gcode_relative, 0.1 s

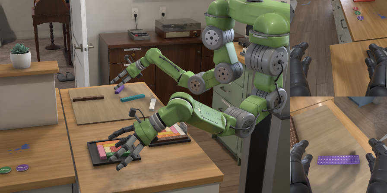R 466 -604 965, 69 -39 -62, -49 -87 0, 126, tips 18 -71 147, 18 71 147, -18 71 146, -18 -71 147. L 659 299 1037, 81 -14 -57, -17 -99 0, 126, tips 18 72 146, 18 -72 146, -18 -72 147, -18 72 147. Base. Camera 855 1367 1641, -25 -90 -36, -96 27 0

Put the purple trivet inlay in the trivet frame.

T1 G91 G1 X0.1 Y0.1 Z-2.4
